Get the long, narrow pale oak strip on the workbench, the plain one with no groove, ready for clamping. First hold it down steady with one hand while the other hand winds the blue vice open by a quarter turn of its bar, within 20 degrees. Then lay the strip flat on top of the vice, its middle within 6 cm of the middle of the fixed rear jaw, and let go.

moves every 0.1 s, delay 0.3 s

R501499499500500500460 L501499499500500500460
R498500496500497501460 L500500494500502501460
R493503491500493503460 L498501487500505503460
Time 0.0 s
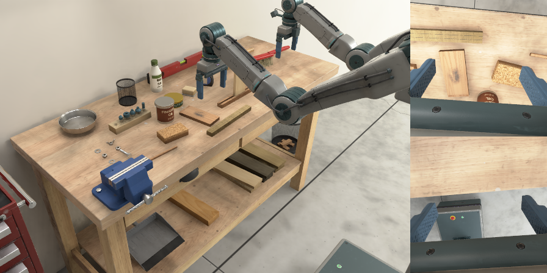C536 R591672647500600500569500572110e652651589 L508672560500600500431500428110e569651502

R486507485500488506500 L494503474500509506460
R480511479500483508500 L491505460500514509463
R476513475500480509460 L487507449500518511500
R474514472500478509460 L486509444499521512500
R473513471500478510460 L485509442499521512500
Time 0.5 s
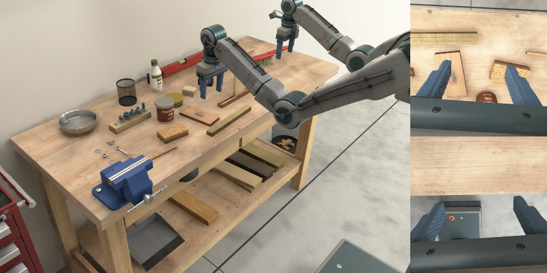C536 R589673645497600500565502576089e652652587 L507672557498600500428499431070e570653500

R473513472500478510470 L485510443499522512500
R473513473500478510500 L485509443499522513500
R473512473500477510500 L486509443499522513500
R474513473500477510500 L486508443499522513500
R474512472500477510500 L487508443500521513500
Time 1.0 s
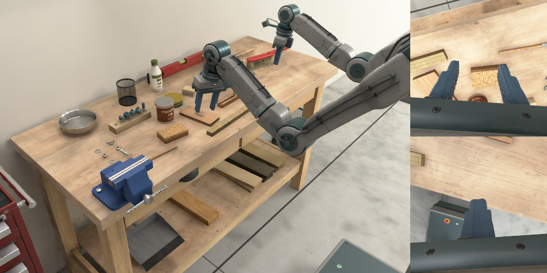C536 R578679634484599497537509593000e650656580 L501677534481598503412485455050e570665481

R475512472500478510500 L487508444500521513500
R475512472500478510500 L488509444500521513500
R475512472500478510500 L488509445499522512500
R475512473500478510500 L487509444499522513500
R475512472500478510500 L487508445499522513500
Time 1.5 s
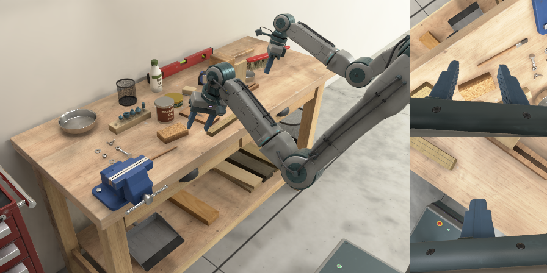C536 R567685624473596490505512599000e648658574 L494681512466593511407468482050e570671452

R475513472500477510500 L487507446500522513500
R475513472500477510500 L489506447500522512500
R475513471500477510500 L490507447500522512500
R475512471500478510500 L491508448500522513500
R476512471500478510500 L490509448500522513500
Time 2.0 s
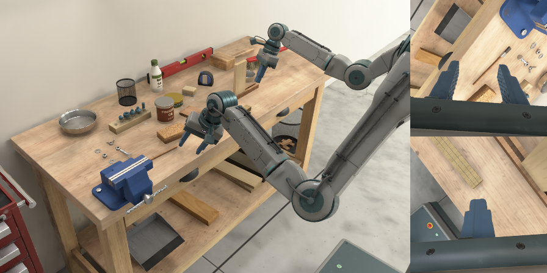C536 R556690613466592481473510596000e646658569 L488685490455586522413452509050e569664415

R477513471500478510500 L488511450500522513500
R479515472499478510500 L485514452500521512500
R480518474499480509500 L481518463500520512500
R483522478500484507500 L477522477500518511500
R486522483500490505500 L478522491500515510500
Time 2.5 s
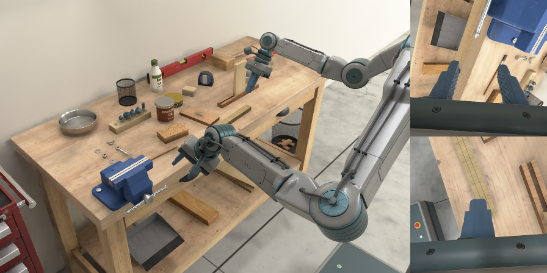C536 R547695603462588471447505585000e642655567 L484689472450579535427440531050e568639382

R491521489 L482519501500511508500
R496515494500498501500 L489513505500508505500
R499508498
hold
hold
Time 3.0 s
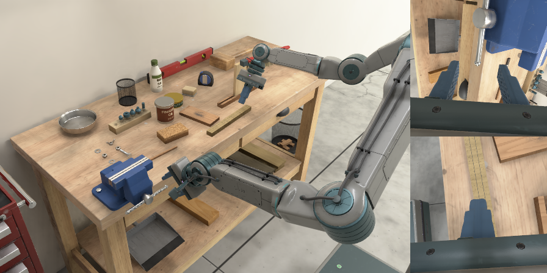C536 R539705594461584462431500572000e638651567 L475698463449572548446430547050e569636378

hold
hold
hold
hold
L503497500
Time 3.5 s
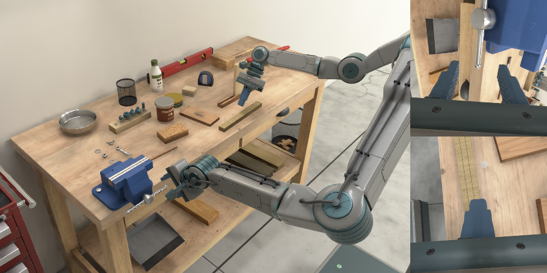C536 R539706594461584462430500572000e637650567 L474699464450571549448430549050e570639380

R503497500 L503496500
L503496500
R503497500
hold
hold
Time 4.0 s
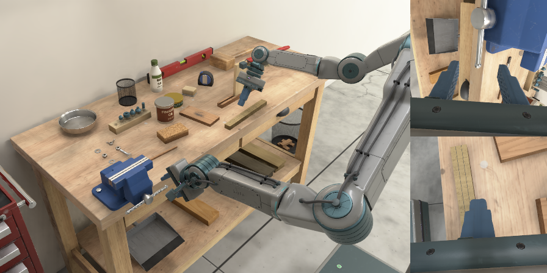C536 R539706594461584462430500572000e637650567 L474699464450571549448430549050e570639380

R505501497 L498503503
R508503494 L494508506
R510508492 L488516511
R510510492 L484522515
R508514494 L483523517
R506515496 L485522516
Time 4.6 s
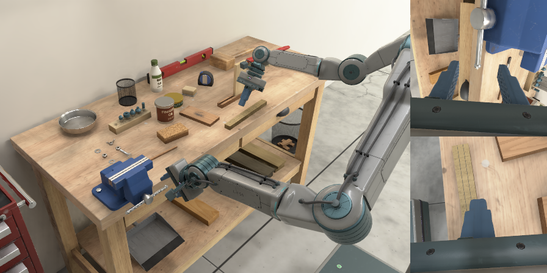C536 R540706593461584462430500572000e638652566 L473700465450571549448430549050e570641382

R504515498 L488517513
R503512499 L492512510
R502507499 L496506506
hold
hold
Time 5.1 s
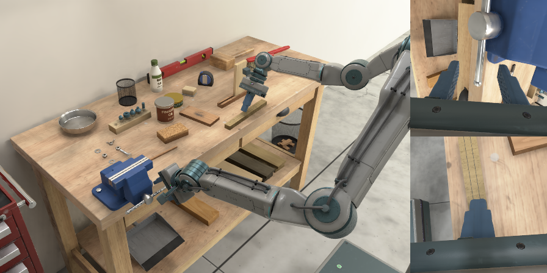C536 R542712591461584462430500572000e640655564 L467709470450571549448430549050e570654395

L500499500500500500460
L500499500500500500460
L501499500500500500460
hold
L501498500500500501460
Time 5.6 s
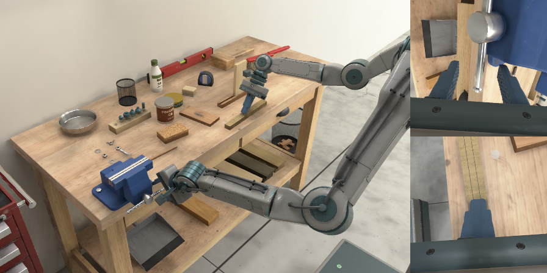C536 R542714591461584462430500572000e640655564 L466711472450571549449430549050e570656398

hold
L502499500
hold
hold
hold
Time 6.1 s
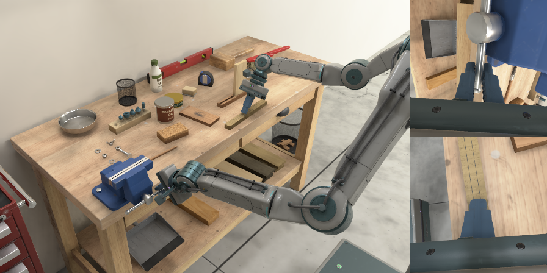C536 R542714591461584462430500572000e640655564 L465711472449571549449429549010e570656399

L501501500496500504500
L500504499492499508500
L499507498487500512500
L499508497484500514500
L498509496483500516500
L497509495482500517500
L496509494482500517500
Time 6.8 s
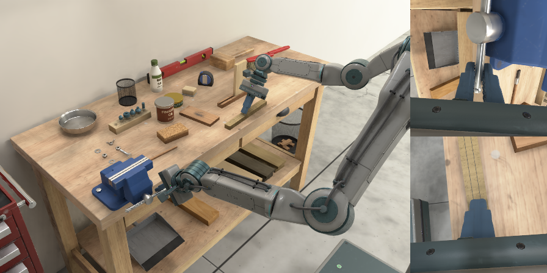C536 R542714591461584462430500572000e640655564 L465713472443570542455430555010e572658399

L496509494482500517500
L495508493481501517500
L494508493481501517500
L494507492481501517500
L494506492481501517500
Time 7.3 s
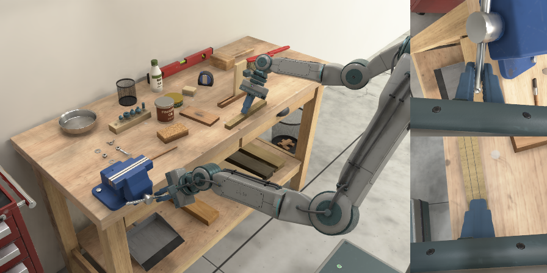C536 R542714591461584462430500572000e640655564 L463717470427563525470437572010e577665405

L493505492482501516500
L493504491482501516500
L493503491481500516500
L492502490481500517500
L492501490481500517500
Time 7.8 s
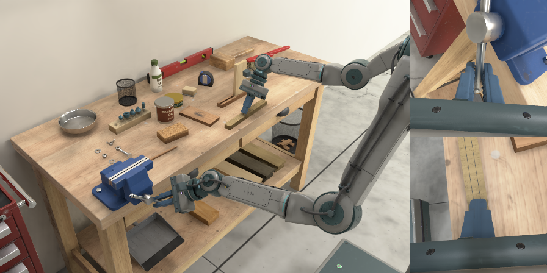C536 R542714591461584462430500572000e640655564 L461720467414550512483450585010e582671412

L492500490481500517500
L491499489481500517500
L491498489481500517500
R502501499 L491497489481500517500
L491496489482500516500
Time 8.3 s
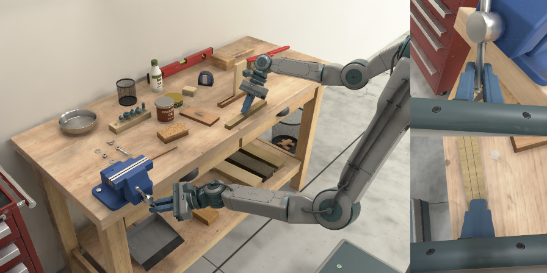C536 R542714591461584462430500572000e640655564 L458722464404527502494472596010e585675419

L493495491485500514500
L494495493488500511540
L496495495492499508540
L498495497496499504540
L499497499499499501540
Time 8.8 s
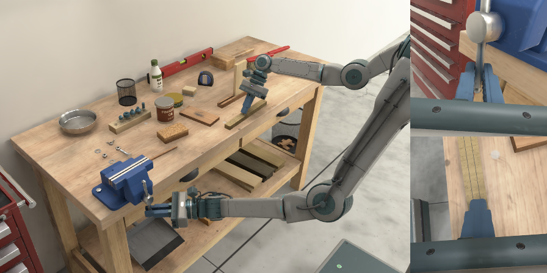C536 R542714591461584462430500572000e640655564 L455722460400505498498495600010e583676427

L501499500500500500521
hold
hold
L501498500
hold
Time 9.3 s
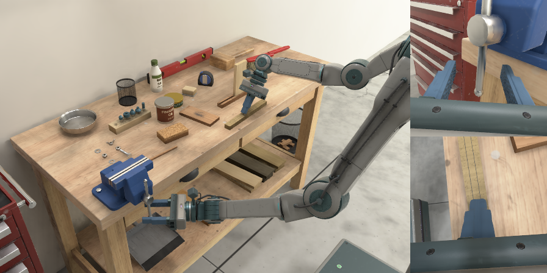C536 R542714591461584462430500572000e640655564 L454721459400500498498500600058e581676429

hold
R502494500 L510498501
R504485500 L520498501500499499500
R507474503 L536499504502498495500
R513465507500502500500 L549498507504496490500
R522467515500506500500 L556495518507494486500
R532474523500511500540 L556490531508493483500
R540484532500515499540 L550485545509492481500
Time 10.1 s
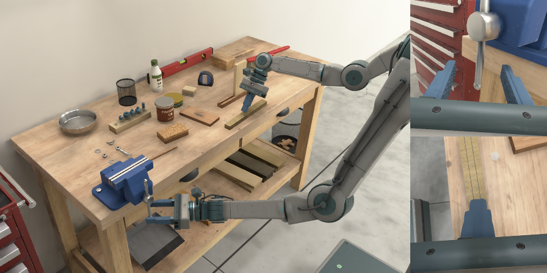C536 R542712591461584462430500572000e641656563 L457722460400501497497500600058e585677426

R547491539500518499540 L544483554509492479500
R551495543500520499540 L539482559509492479500
R554496545500521499540 L537482561509492479500
R554496545501521499540 L537481561509492479500
R553495546501521499540 L537479561509492479500
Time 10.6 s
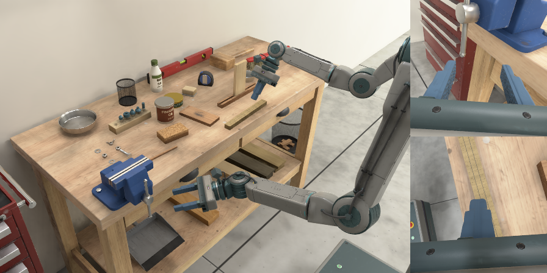C536 R554701600457584468442500581001e650664563 L478718471404524488486491599058e600682423

R553495547501521499540 L537480561509492479500
R553494548500521498529 L537481561509492480500
R553495547500520498500 L536483562510492480500
R551495544500519499500 L536484563510492480500
R546496538501517499500 L535485564510492479500
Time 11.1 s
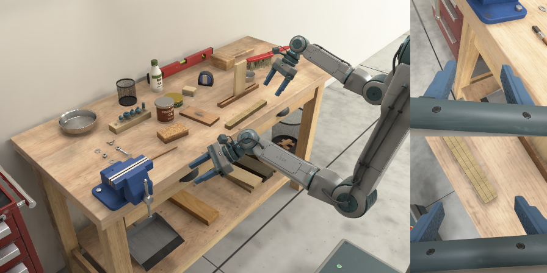C536 R575700618451585483467500594102e667673568 L493711495416552482471486595058e605686442

R540497532501515499500 L535486565509492479500
R530497525501511499500 L535488565509492479500
R522498518500508499500 L536489565509491479500
R513498510 L536491565509491479500
R507498504 L537492566509491480500
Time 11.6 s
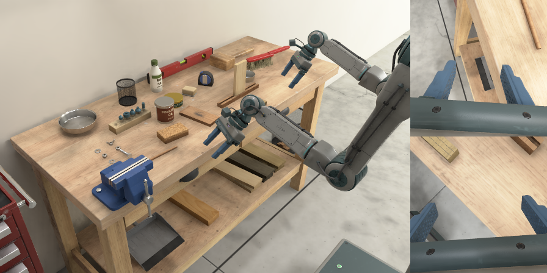C536 R594699635449586496492500600110e684676576 L507706520436575482457484589058e606684468

R503499501500501500500 L536492567509492480500
L536493568510492480500
L536494568510492479500
L536495567510492479500
L535496566510492479500
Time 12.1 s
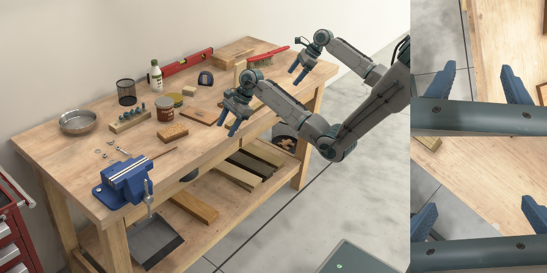C536 R600699640450587499499500600110e689676578 L521703546461591486443488581058e604676491

R500498498 L534497566509492480500
L532497564508493483500
L529499562506495488500
L525506553504497493500
L520515542
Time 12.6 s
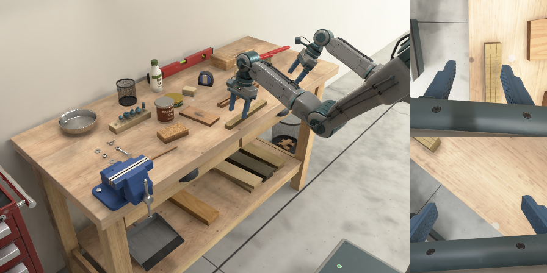C536 R600699640450587499499500600110e689676578 L534701570486599494433495574058e599664507

L513519527
L507519515
L503513505
hold
hold
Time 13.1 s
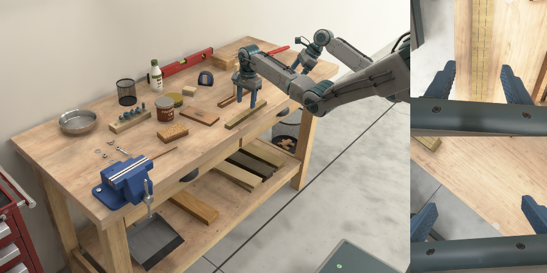C536 R600699640450587499499500600110e689676578 L545705593500600499428501570058e596653518

hold
hold
hold
hold
L499499498
R499499497 L498499497
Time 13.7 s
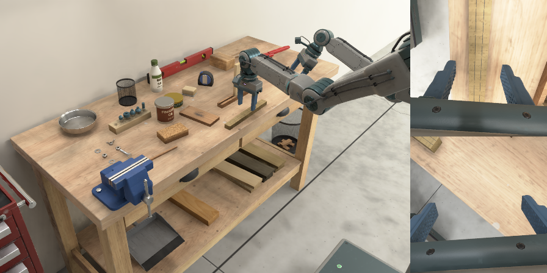C536 R600699640450587499499500600110e689676578 L545708595500600500428500570058e596653519

hold
hold
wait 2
L501505498500498500500
L501511497500496500500
L501519497500495500500
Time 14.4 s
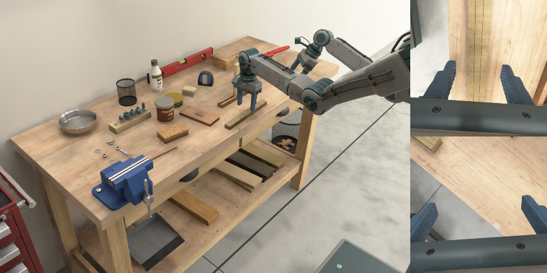C536 R600699639450587499499500600110e689676578 L545709595500600500428500570058e596653519

L501522498500496500500
L501521498500497500500
R500498499 L501516499
L500510498
hold
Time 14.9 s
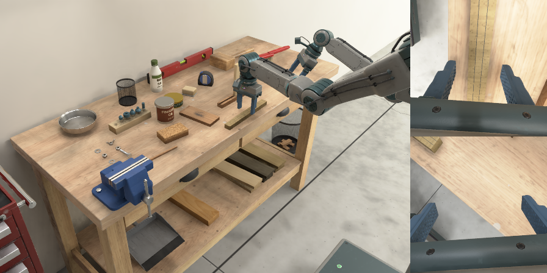C536 R600699639450587499499500600110e689676578 L545713594500600500426500567058e595653519

hold
L501499499500500500460
L501499499500500500460
L501498499500500500460
hold
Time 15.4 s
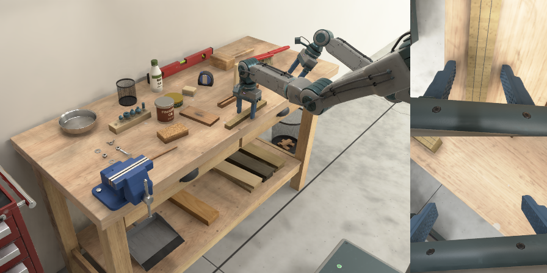C536 R600699639450587499499500600110e689676578 L545718594500600499424501565058e595652518

L500498498501500500460
hold
hold
hold
hold
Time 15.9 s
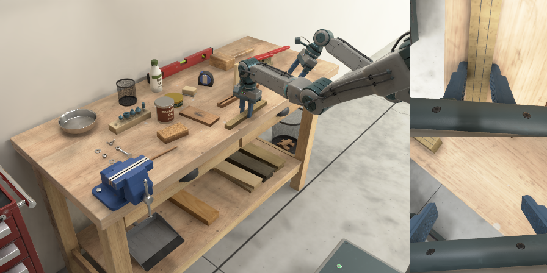C536 R600699640450587499499500600110e689676578 L545718594500600499424501565028e595652519

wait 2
L501491499
L501483498
L499474497
L497469494
L494467491
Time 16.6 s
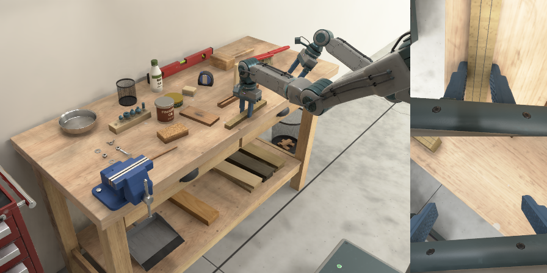C536 R600699640450587499499500600110e689676578 L545718594500600500424500565028e595653518

L491469488
L490474487
L491480488
L494487492
hold
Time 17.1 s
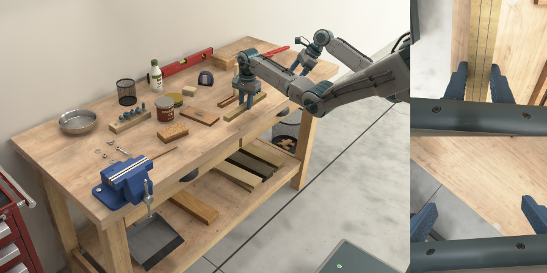C536 R600699640450587499499500600110e689676578 L543706592500600500424500565028e596654517

hold
hold
L500498498
hold
L499498497
L495497492
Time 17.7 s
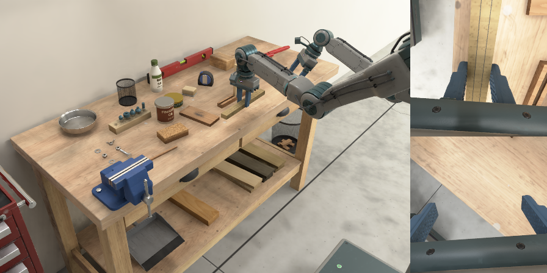C536 R600699640450587499499500600110e689676578 L541703590500600500424500566028e595655516

L489494485
L479491472
L469488460500501500500
L461486450
L456485444
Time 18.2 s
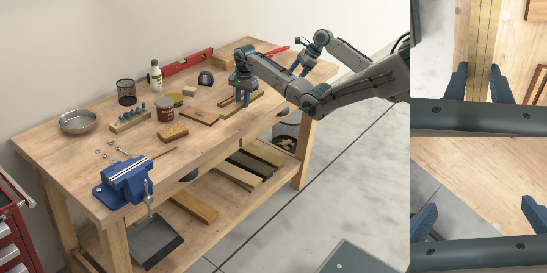C536 R600699640450587499499500600110e689676578 L540702588500600500424500565028e594655515

L455484442
L454483441500501500500
L455483441
L454483441
L454483442499501500500
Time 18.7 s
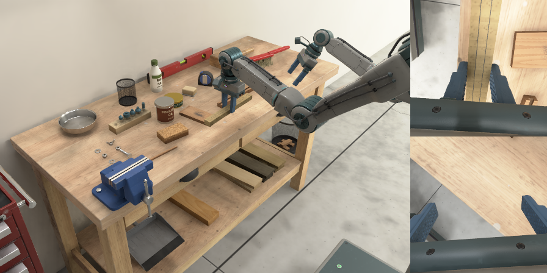C536 R600699639450587499499500600110e689676578 L525698571500600500425500566028e586660505

L454483443
L455483444
L456484443
L456484443500501500500
L455484442
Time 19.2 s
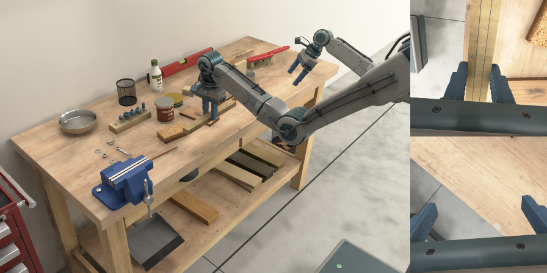C536 R600699639450587499499500600110e689676578 L504691546500600500426501567028e571661490

L455485441
L455486441
L454486441
L454487442500501501500
L454488442
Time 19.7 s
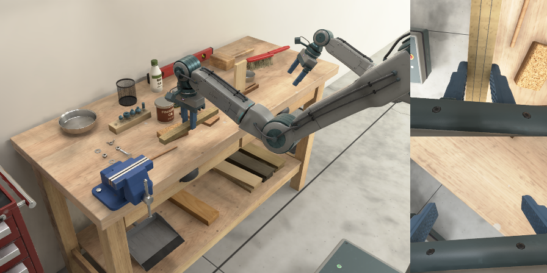C536 R599699639450587499499500600110e689676578 L486686524501600500427501568028e558657474

L455490443
L455491443
L456494442
L456496443
L457498444
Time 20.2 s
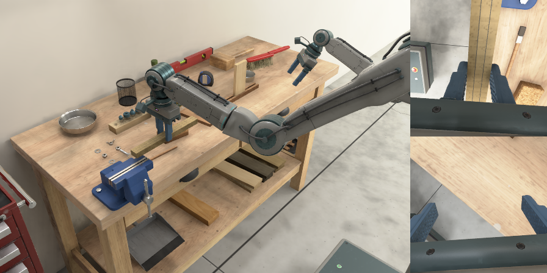C536 R599699639450587499499500600110e689676578 L469682504500600500427501569028e546648460

L461500449
L466502456
L475507467
L484512479
L493514489
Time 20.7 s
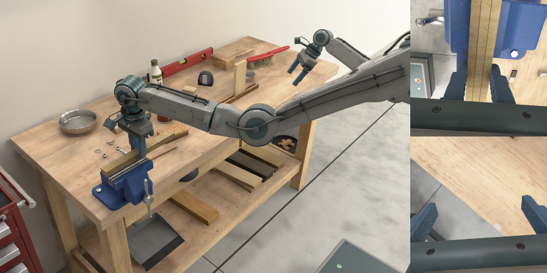C536 R599698639450587500499500600110e689676578 L451682482501600500427501569028e537635453

L499512496
L501507499
hold
hold
hold
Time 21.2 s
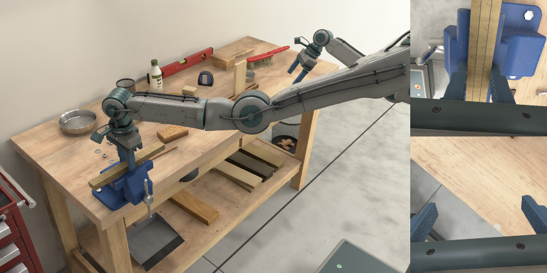C536 R599699639450587500499500600110e689676578 L443687473500600500427500569028e533626454

hold
L503501500500501500537
hold
hold
L503501500500500500500
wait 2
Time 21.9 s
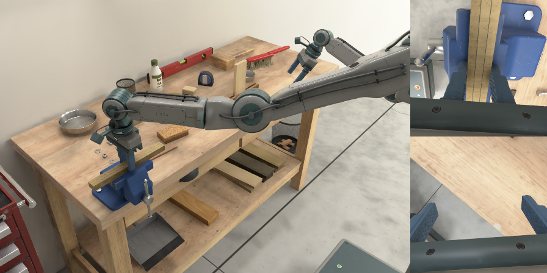C536 R600699639450587500499500600110e689676578 L443687473500600500428500569028e532626455

hold
hold
L503493499
L502487499
L502477499
L502465500
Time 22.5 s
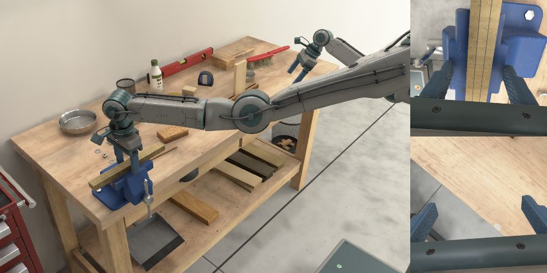C536 R599699639450587500499500600110e689676578 L443688473500600500428500569065e533626455

L502456500
L502454500
L503459500
L503468499
L503478499
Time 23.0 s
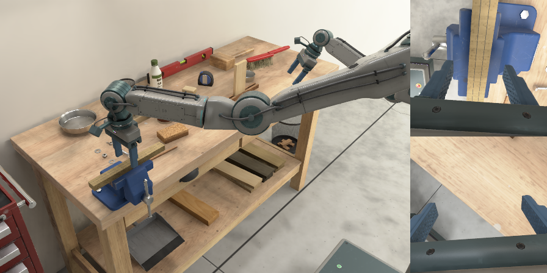C536 R599699639450587500499500600110e689676578 L443679473500600500427500569065e532626453

L502487499
hold
hold
hold
hold
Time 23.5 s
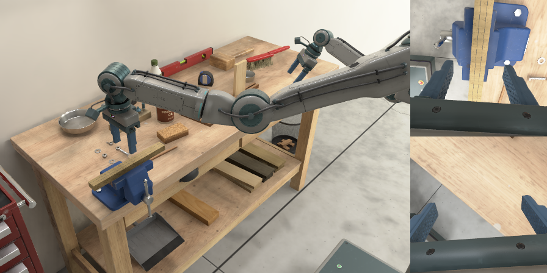C536 R599699639450587500499500600110e689676578 L443668473500600500428500569065e532624452

hold
hold
L504497501
hold
hold
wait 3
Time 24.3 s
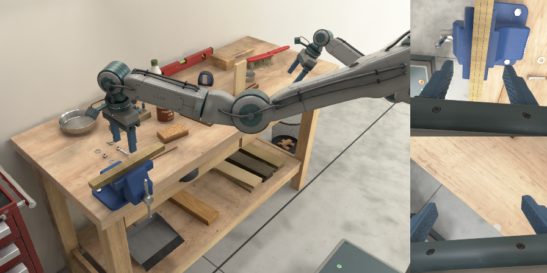C536 R599699639450587500499500600110e689676578 L444667473500600500428500569065e532624452

hold
hold
hold
hold
hold
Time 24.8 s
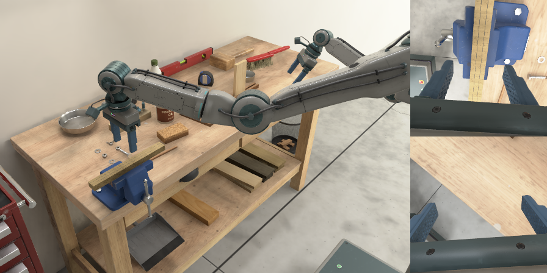C536 R599699639450587500499500600110e689676578 L444667473500600500428500569065e532624452

hold
hold
hold
hold
hold
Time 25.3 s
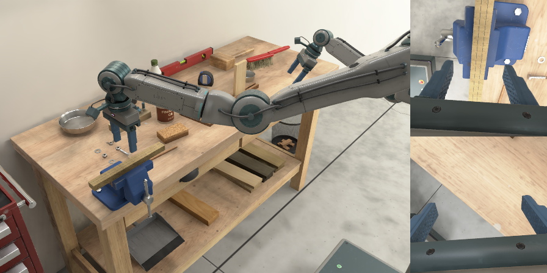C536 R599699639450587500499500600110e689676578 L444667473500600500428500569065e532624452

done
